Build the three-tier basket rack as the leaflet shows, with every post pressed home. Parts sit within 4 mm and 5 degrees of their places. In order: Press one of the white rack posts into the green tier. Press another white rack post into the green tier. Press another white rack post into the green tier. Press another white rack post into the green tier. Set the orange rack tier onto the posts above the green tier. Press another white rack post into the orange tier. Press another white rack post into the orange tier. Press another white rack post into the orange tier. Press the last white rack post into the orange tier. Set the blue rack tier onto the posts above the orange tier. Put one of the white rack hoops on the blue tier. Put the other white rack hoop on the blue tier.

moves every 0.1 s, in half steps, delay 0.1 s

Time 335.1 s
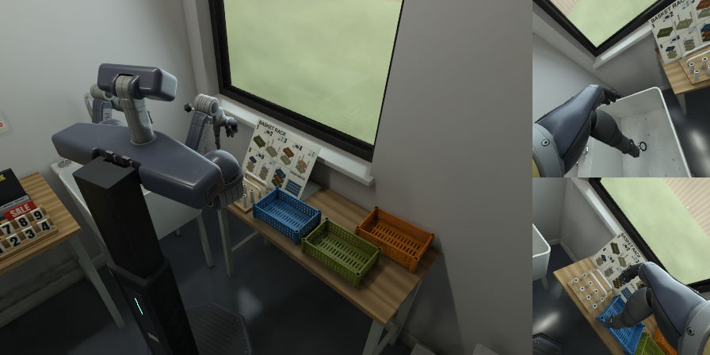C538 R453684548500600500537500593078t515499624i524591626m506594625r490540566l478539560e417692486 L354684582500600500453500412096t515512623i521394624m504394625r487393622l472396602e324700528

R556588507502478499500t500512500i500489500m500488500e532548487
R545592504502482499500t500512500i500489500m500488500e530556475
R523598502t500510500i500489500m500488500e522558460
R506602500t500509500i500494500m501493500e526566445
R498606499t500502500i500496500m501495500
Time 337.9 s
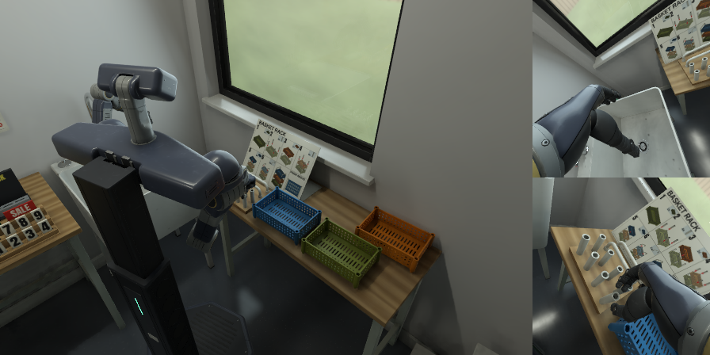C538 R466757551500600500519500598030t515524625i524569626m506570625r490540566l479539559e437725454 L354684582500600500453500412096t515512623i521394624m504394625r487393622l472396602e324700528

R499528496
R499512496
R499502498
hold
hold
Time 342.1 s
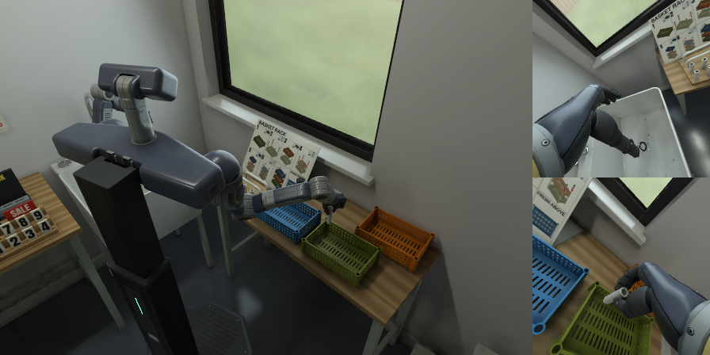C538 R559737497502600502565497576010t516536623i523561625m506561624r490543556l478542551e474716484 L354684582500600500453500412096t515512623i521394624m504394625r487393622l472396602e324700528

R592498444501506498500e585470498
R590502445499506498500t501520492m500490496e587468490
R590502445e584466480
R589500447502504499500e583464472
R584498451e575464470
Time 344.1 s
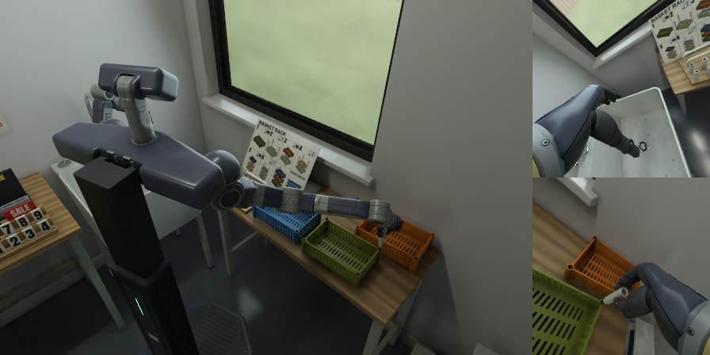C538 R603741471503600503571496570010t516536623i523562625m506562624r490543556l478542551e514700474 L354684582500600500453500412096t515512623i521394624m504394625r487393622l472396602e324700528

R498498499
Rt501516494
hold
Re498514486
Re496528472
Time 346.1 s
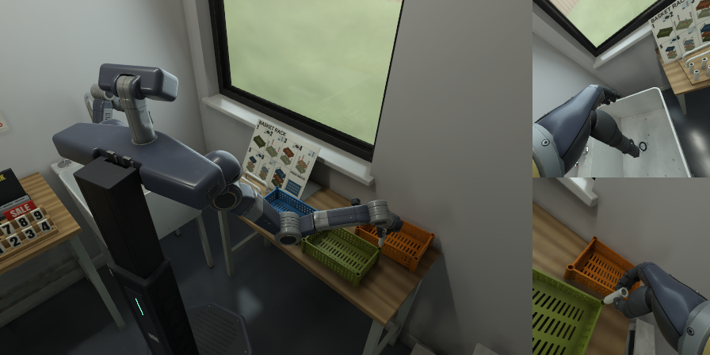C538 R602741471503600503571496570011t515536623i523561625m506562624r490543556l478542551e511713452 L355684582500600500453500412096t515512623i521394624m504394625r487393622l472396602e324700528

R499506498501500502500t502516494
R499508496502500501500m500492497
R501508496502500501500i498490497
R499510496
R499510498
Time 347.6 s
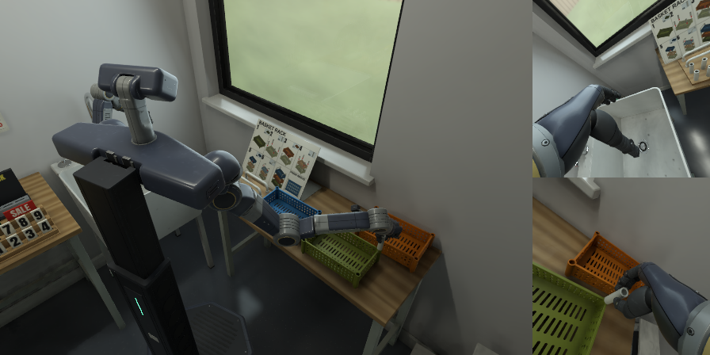C538 R603748471502600505571495570010t515536623i523561624m506561624r490543556l478542551e511714451 L354684582500600500453500412096t515512623i521394624m504394625r487393622l472396602e324700528

R499500498t503526488i498485494m500488494
hold
R500500500
hold
hold
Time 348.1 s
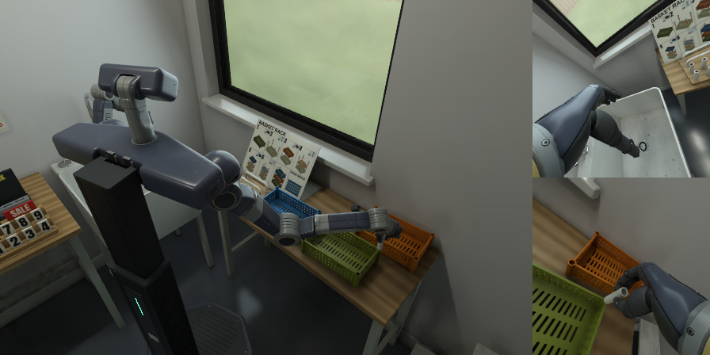C538 R603748471502600504571496570010t516536623i524561624m506561624r490543556l478542551e511713451 L355684582500600500453499412096t515512623i521394624m504394625r487393622l472396602e324700528

hold
R498500499t501515494i498492497m500493497
Rt500501500i500499500m500499500
Rt500499500i500501500m500501500
Rt500497500i500502500m500503500
Rt500497500i500503500m500504500
Rt500492500i500506500m500507500r500499502l500499501
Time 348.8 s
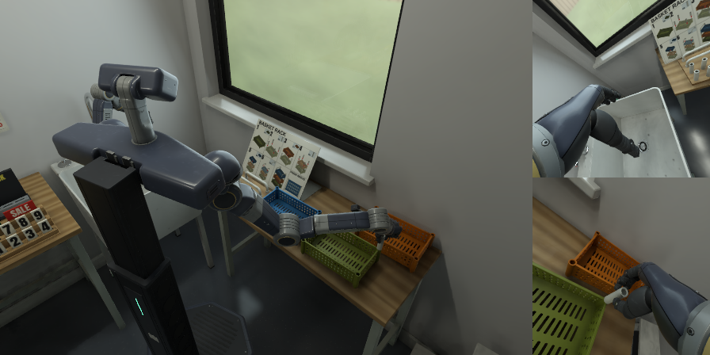C538 R602748471502600504571496570014t516534623i525563625m506563624r490543556l478542551e511714451 L354684582500600500453500412096t515512623i521394624m504394625r487393622l472396602e324700528

Rt500492501i500507501m500507501r500497503l501498503
Rt499493501i499504501m500503501r500498506l501498506
R499498498r500500504l500500504
Rt500498501r500500503l500500503
R499492498r500500502l500500502
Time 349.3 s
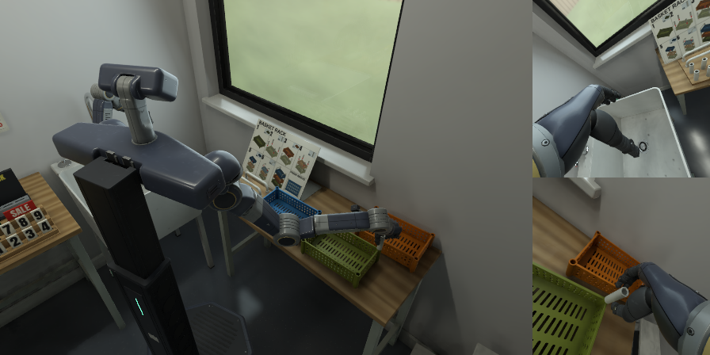C538 R602748471501600504571496570029t515525624i524570626m506570625r490541561l478540556e511714451 L354684582500600500453500412096t515512623i521394624m504394625r487393622l472396602e324700528

R499480498t500499500r500500502
R500462500r500500502l500500502
R500446500r500500502
R484450511500502500500r500500502
R451476533500506500500
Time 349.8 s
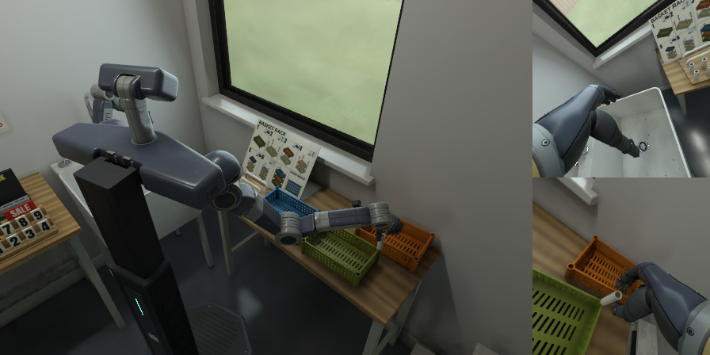C538 R603741471502600504571496570030t515524624i524569626m506569625r490541564l478540559e512712452 L355684582500600500453500412096t515512623i521394624m504394625r487393622l472396602e324700528

R423498551501510502500r500499501l501499501
R413506559501512502500
R411508559498512501500
R411512559498512501500
R411512559501510502500
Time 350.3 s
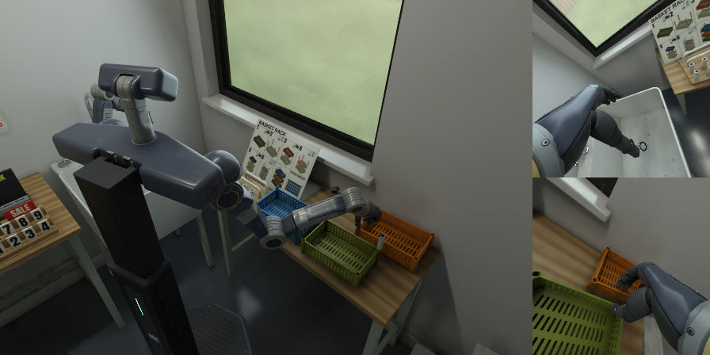C538 R584739484502600504577496563030t515524624i524569626m506569625r490540566l479539560e496722455 L354684582500600500453500412096t515512623i521394624m504394625r487393622l472396602e324700528

R411512559501510502500
R411512559499512502500
R413512559499512502500
R413510559501512502500
R413510559501510502500
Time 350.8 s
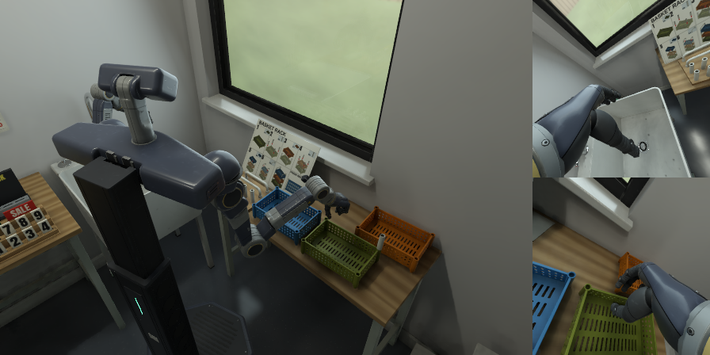C538 R559742501502600503584497554030t515524624i524569626m506569625r490540566l479539560e477729452 L354684582500600500453500412096t515512623i521394624m504394625r487393622l472396602e324700528

R413510559499510502500
R415508558498512501500
R415510558500512500500
R416510555501512502500
R416512554499512502500
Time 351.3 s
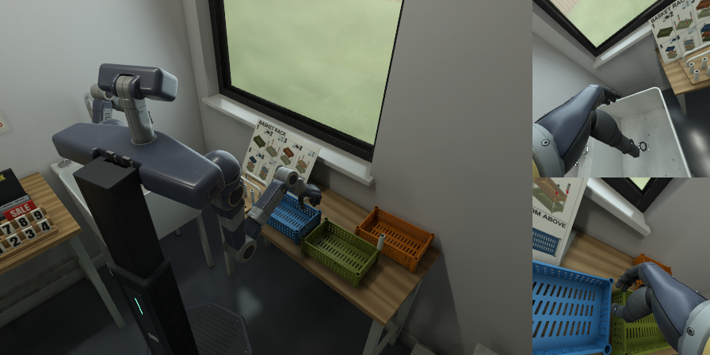C538 R535745518502600502589497545030t515524624i524569626m506569625r490540566l479539560e469731449 L354684582500600500453500412096t515512623i521394624m504394625r487393622l472396602e324700528

R418512555501510502500
R416512555501510502500
R414510556498512501500
R414510556498512501500
R417510559501512502500
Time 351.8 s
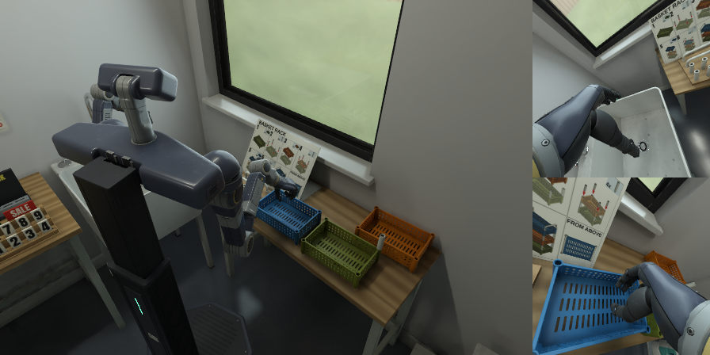C538 R511748533501600501594499534030t515524624i524569626m506569625r490540566l479539560e469730454 L354684582500600500453500412096t515512623i521394624m504394625r487393622l472396602e324700528

R419510559501512502500
R417510559501510502500
R415510560501510502500
R415510560501512502500
R425520551498510501500
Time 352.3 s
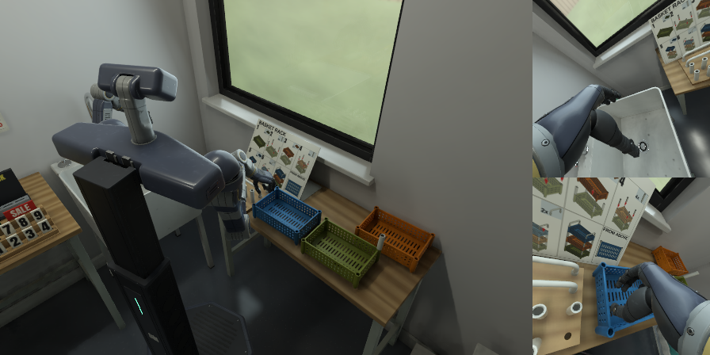C538 R487751551501600501597499524030t515524624i524569626m506569625r490540566l479539560e466725469 L354684582500600500453500412096t515512623i521394624m504394625r487393622l472396602e324700528

R446536536500506500500
R468546520501504502500
R488544508
R498532501
R499518498
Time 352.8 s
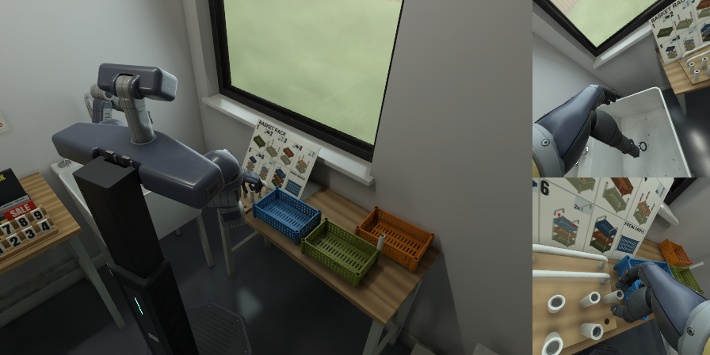C538 R474761560500600499598500518030t515524624i524569626m506569625r490540566l479539560e462721478 L354684582500600500453500412096t515512623i521394624m504394625r487393622l472396602e324700528

R499506498
hold
R501500498
hold
hold
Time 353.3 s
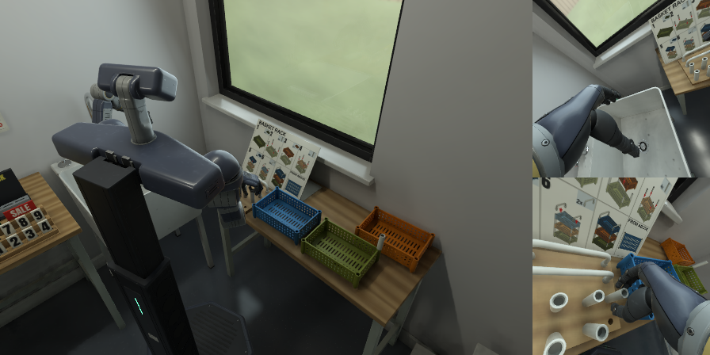C538 R474764560500600500598500518030t515524624i524569626m506569625r490540566l479539560e462721478 L354684582500600500453500412096t515512623i521394624m504394625r487393622l472396602e324700528

hold
hold
R501498496
R503498495
R503498497
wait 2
Rt500503500i500496500m500497500
Rt500511500i500494500m500489500
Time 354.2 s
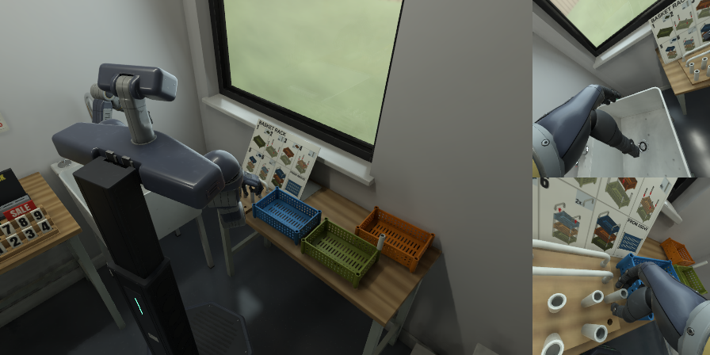C538 R474764560500600500598500518030t515524624i524569626m506569625r490540566l479539560e462721477 L354684582500600500453500412096t515512623i521394624m504394625r487393622l472396602e324700528

Ri500494500m500490500
Rt500504500i500494500m500495500
Rt500501500i500495500m500499500
Rt501509497i499495498m500494497r500500499l500500499
Rt502521492i498491496m499489495r500500497l500500497
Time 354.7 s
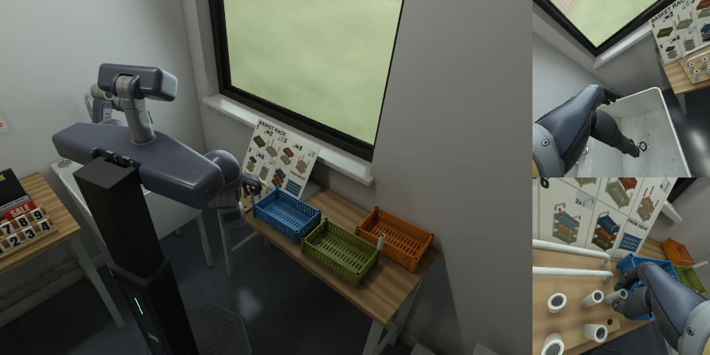C538 R474764560500600500598500518015t515531625i524561626m506561626r490540566l479539560e462721477 L354684582500600500453500412096t515512623i521394624m504394625r487393622l472396602e324700528

Rt502518494i499493497m499492496l501500497
Rt501516495r500500497
R499492496m500492497r500500497l501501497
R499482496t501514495
R499470496r500500497
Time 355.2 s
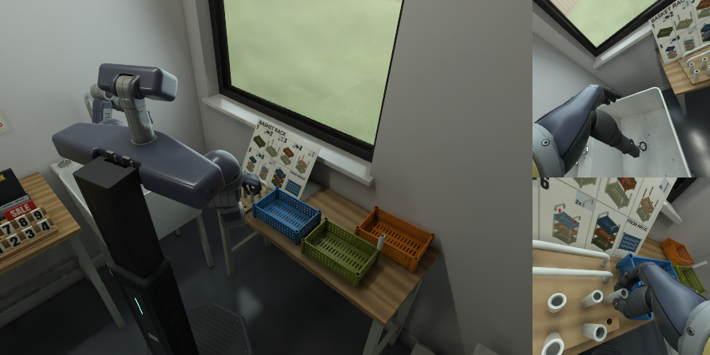C538 R474763560500600500598500518011t515534624i524561625m506560625r490540562l479539556e462721477 L354684582500600500453500412096t515512623i521394624m504394625r487393622l472396602e324700528

R499458498t501513496m500493497r500501497l500500498
R501450498l500500498
R507444494t501512496i498494498r500501497l500500498
R521438477l500501498
R534436459500498500500r500501498
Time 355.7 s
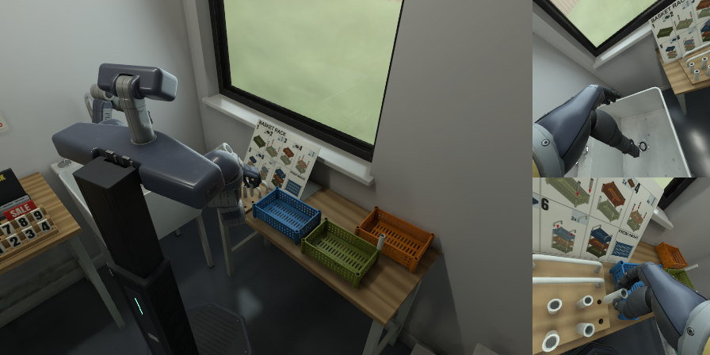C538 R475750559500600500598500518012t515533624i524561625m506560625r490541558l479540552e462720479 L354684582500600500453500412096t515512623i521394624m504394625r487393622l472396602e324700528

R546434443500496500500t501513496
R554434434499496498500t501516495i499492498m499492497r500502499l500501499
R560452428499494498500t501518494i499491497m499491496
R567474422500494500500t502519493
R570490419500494500500t502517494r499501500
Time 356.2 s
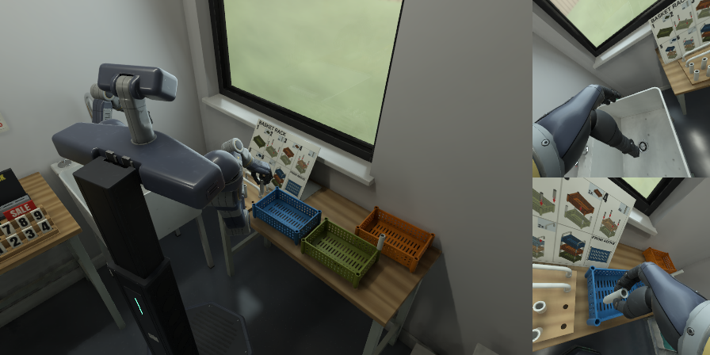C538 R489735542500600500597499523011t515534624i524561625m506560625r490543556l478541551e467724471 L354684582500600500453500412096t515512623i521394624m504394625r487393622l472396602e324700528

R568496418499494498500
R568498418499494498500
R568500418499494498500
R568502418499496498500
R568502418500496500500t501516494i499492497
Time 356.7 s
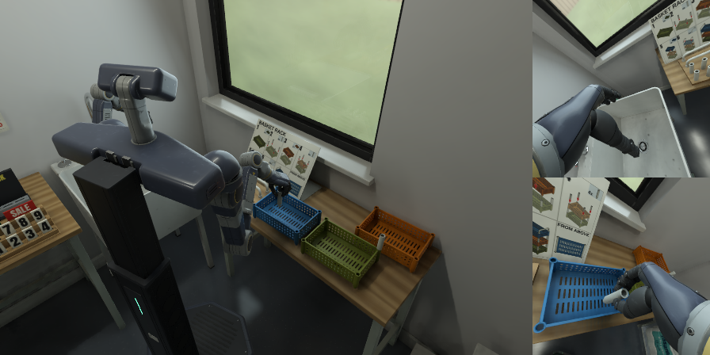C538 R508734520501600500596499528011t515534624i524560625m506559625r490543556l478542551e468730453 L354684582500600500453500412096t515512623i521394624m504394625r487393622l472396602e324700528

R568500418500494500500
R567498416499494498500
R567498416501494498500
R567500416501494498500
R570500417499494498500
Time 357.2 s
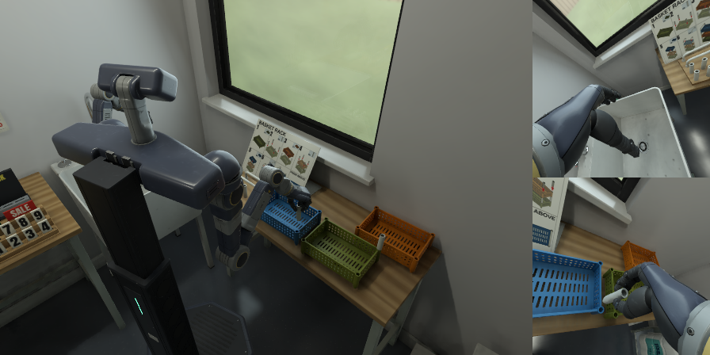C538 R527734498502600501594498534011t515534623i524560625m506560625r490543556l478542551e464732441 L354684582500600500453500412096t515512623i521394624m504394625r487393622l472396602e324700528

R574502418499496498500t502517494i498492497
R572500419499496498500
R570498417500494500500
R567498416502494499500
R567500416501494498500
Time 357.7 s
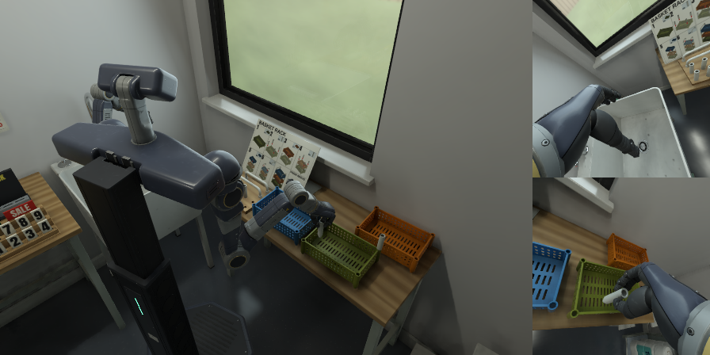C538 R547734475502600501592498538011t515534623i524560625m506560625r490543556l478542551e465732443 L354684582500600500453500412096t515512623i521394624m504394625r487393622l472396602e324700528

R569502415499494498500
R571502413499494498500
R571500415499494498500
R568502420499494498500
R560506428499496498500
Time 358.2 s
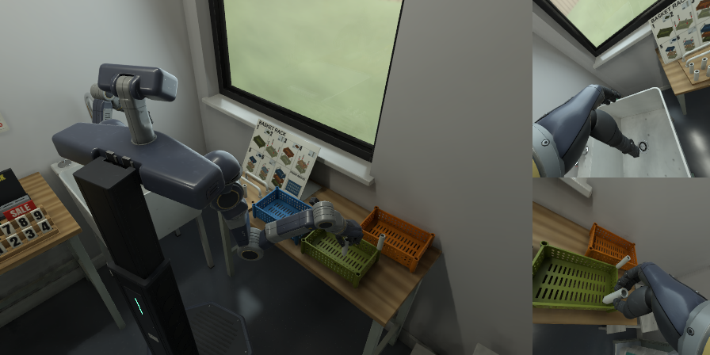C538 R566734453503600502590496544010t515534623i524560625m506559625r490543556l478542551e480729449 L354684582500600500453500412096t515512623i521394624m504394625r487393622l472396602e324700528

R547512439499496498500
R528524461
R511532482
R501524496t502515495i498492498
R498512499t501511496i498494498m500493497
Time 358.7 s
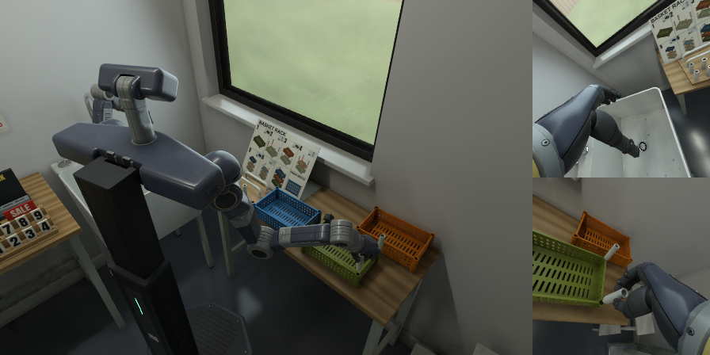C538 R575740441504600502589496546010t515534623i524560625m506559625r490543556l478542551e490726449 L355684582500600500453500412096t515512623i521394624m504394625r487393622l472396602e324700528

hold
Rt501511497i499494498
Rt501513496
hold
hold
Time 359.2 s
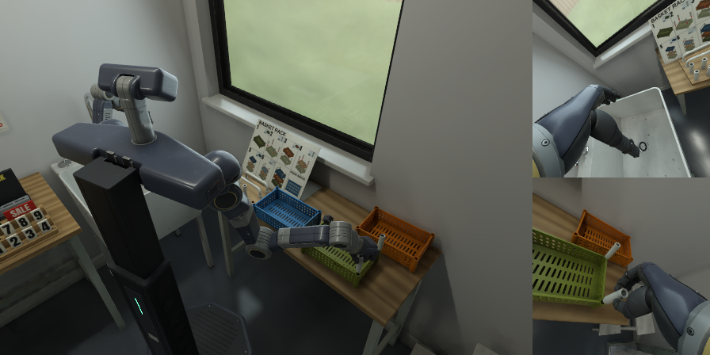C538 R575741442504600502589496546011t515534624i524560625m506559625r490543556l478542551e488727449 L354684582500600500453500412096t515512623i521394624m504394625r487393622l472396602e324700528

hold
hold
R498500499
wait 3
R499500498501500502500
R501506498
R501510498499500502500
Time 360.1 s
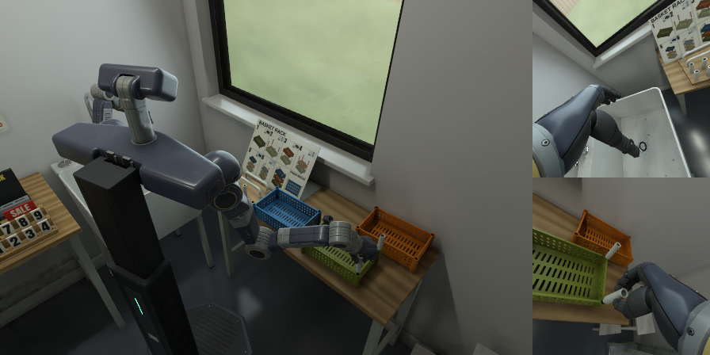C538 R575741442504600502589496546011t515534624i524560625m506559625r490543556l478542551e488727449 L354684582500600500453500412096t515512623i521394624m504394625r487393622l472396602e324700528

R501510498
R502510499
R501510498
R499510498501500502500
R499510498
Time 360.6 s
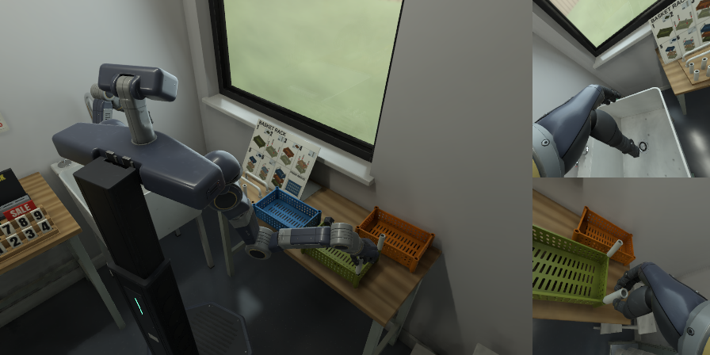C538 R575744442502600501589497546011t515534624i524560625m506559625r490543556l478542551e488727449 L354684582500600500453500412096t515512623i521394624m504394625r487393622l472396602e324700528

R499510498500500500500
R498512499
R498512499
R498510499
R499510498
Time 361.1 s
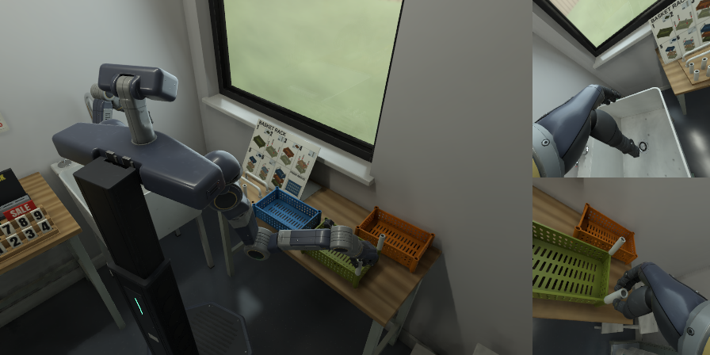C538 R575747442502600501589498546011t515533624i524560625m506559625r490543556l478542551e487727448 L354684582500600500453500412096t515512623i521394624m504394625r487393622l472396602e324700528

R500510500
R500514500t501515495i499493498
R498518501t501517494i498492497m500492496
R499500498t502520493i498491497m500490496
R499498498
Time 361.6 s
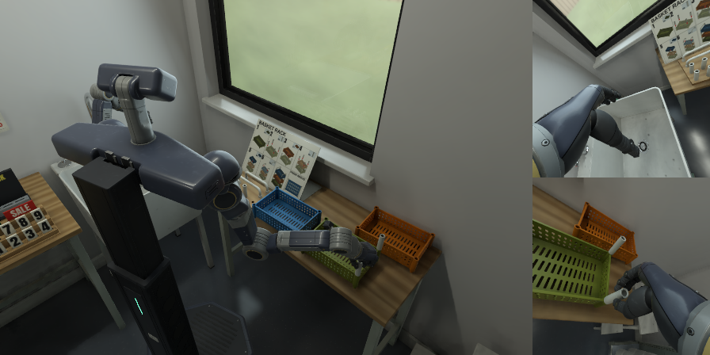C538 R575748442503600501589497546010t514534623i524560625m506559624r490543556l478542551e486728448 L354684582500600500453500412096t515512623i521394624m504394625r487393622l472396602e324700528

hold
hold
hold
hold
Rt501512496i499494498m500494497
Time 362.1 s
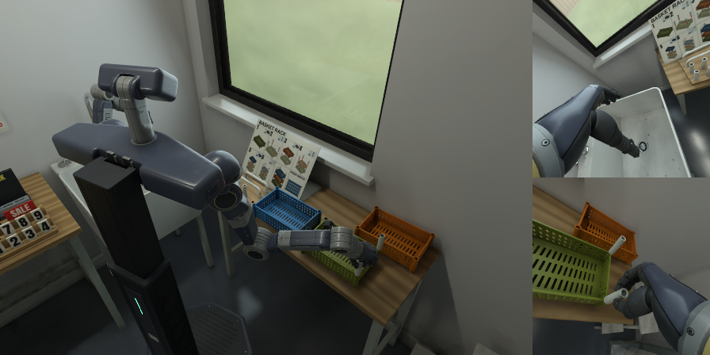C538 R575748442502600501589498546011t515534624i523560625m506559625r490543556l478542551e486727448 L354684582500600500453500412096t515512623i521394624m504394625r487393622l472396602e324700528

Rt500502500i500499500m500499500
Rt500499500i500501500m500501500
Rt500497500i500503500m500503500
Rt500497500i500504500m500504500
Rt500494500i500506500m500508500r500499501l500499501
Rt500493500i500506500m500508500r500500503
Rr500499504l500499504
Rr501497505l501499504
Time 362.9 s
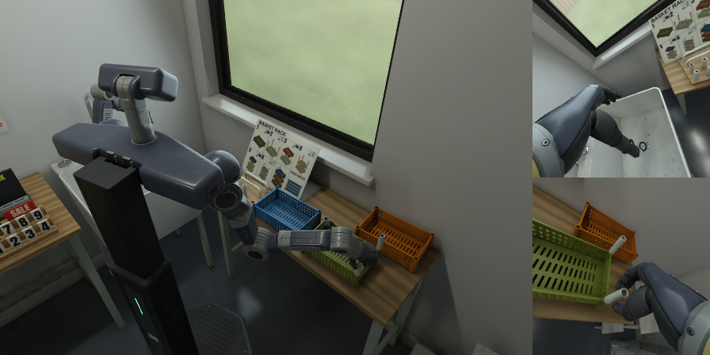C538 R575748442502600501589498546025t515527624i523567625m506567625r490543557l478541551e486727448 L354684582500600500453500412096t515512623i521394624m504394625r487393622l472396602e324700528

Rr500498506l501499506
R500494500m501500500r500500504
R500482500r500501503l500499504
R500466500r500500502l500500502
R498450499
